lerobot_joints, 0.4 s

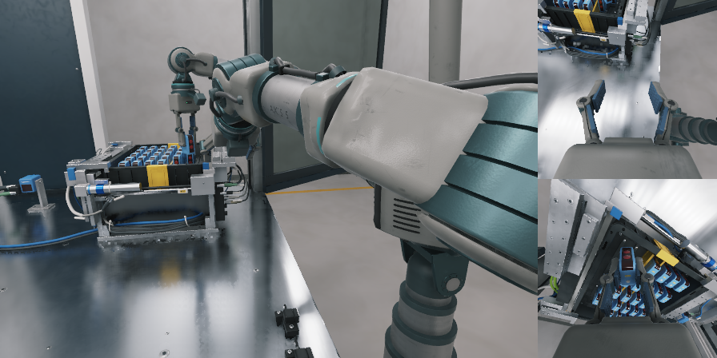R joints -32 146 42 62 -49 97 69, 572 -355 273, 1 0 -100, 82 57 1, 21. L joints 127 39 -92 107 132 -45 -18, 458 -34 294, 10 -81 -57, -99 -12 0, 70. Torso joints 247. Base. Camera 465 558 413, -14 -95 -28, -99 15 -1
{"right_j1.pos": -32.4, "right_j2.pos": 146.3, "right_j3.pos": 42.2, "right_j4.pos": 62.2, "right_j5.pos": -49.0, "right_j6.pos": 96.7, "right_j7.pos": 68.9, "right_grip.pos": 22, "left_j1.pos": 127.1, "left_j2.pos": 39.2, "left_j3.pos": -92.3, "left_j4.pos": 107.3, "left_j5.pos": 131.8, "left_j6.pos": -45.3, "left_j7.pos": -18.5, "left_grip.pos": 73, "t1.pos": 246.8, "forward.pos": 0.0, "left.pos": 0.0, "turn_left.pos": 0.0}

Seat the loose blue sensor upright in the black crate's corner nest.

{"right_j1.pos": -32.8, "right_j2.pos": 146.2, "right_j3.pos": 41.3, "right_j4.pos": 61.9, "right_j5.pos": -48.7, "right_j6.pos": 96.1, "right_j7.pos": 85.0, "right_grip.pos": 0, "left_j1.pos": 127.1, "left_j2.pos": 39.2, "left_j3.pos": -92.3, "left_j4.pos": 107.3, "left_j5.pos": 131.8, "left_j6.pos": -45.3, "left_j7.pos": -18.5, "left_grip.pos": 73, "t1.pos": 246.6, "forward.pos": 0.0, "left.pos": -0.1, "turn_left.pos": 0.0}
